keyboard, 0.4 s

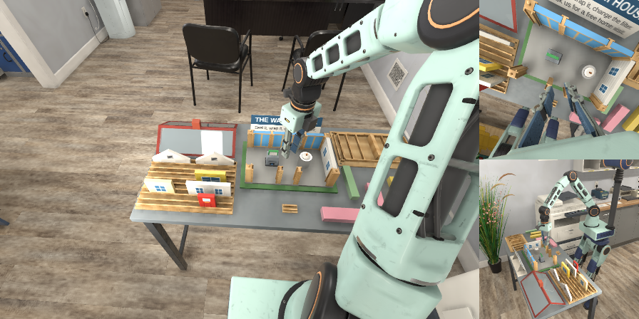R 168 568 499, 0 100 1, 83 -1 56, 28. Base. Camera 729, 0 78 63, 100 0 0

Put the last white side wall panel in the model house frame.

> a59 s17 q16 z4
